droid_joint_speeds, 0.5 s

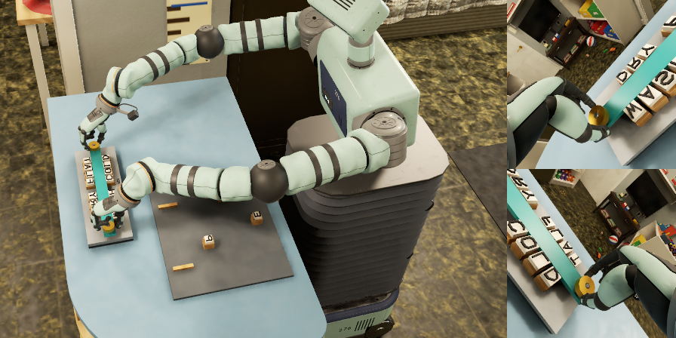R joints 84 35 -60 50 80 -62 39, 743 -152 56, 1 1 -100, 97 22 1, 12, tips 4 22 104, 16 56 106, 6 37 58. L joints 97 35 -91 50 91 -53 57, 742 138 54, 0 0 -100, -100 6 0, 21, tips 13 -16 105, 13 -63 106, 6 -36 62. Torso joints 182. Base. Camera 764 1157 1308, -25 -65 -72, -96 28 8

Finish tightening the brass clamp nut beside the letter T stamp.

[0.00, 0.00, 0.00, -0.01, 0.00, 0.00, 0.00, 0.74, -0.021, -0.041, 0.008, 0.010, 0.038, 0.009, 0.000, 0.000, 0.000, 0.00, 0.00, 0.00, -0.01, 0.00, 0.00, -0.01, 0.74, 0.000, 0.000, 0.000, 0.000, 0.000, 0.000, 0.000, 0.000, 0.000, 0.000, 0.000, 0.000, 0.000]
